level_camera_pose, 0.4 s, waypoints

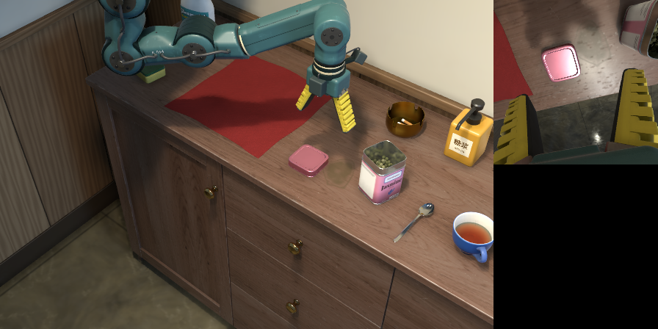R 149 928 1092, 0 100 0, 76 0 -65, 92. Base. Camera 1082, -2 70 72, 100 2 0
R537732523500600500576500435092 B500500500

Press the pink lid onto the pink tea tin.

R531761528500600500576500435092
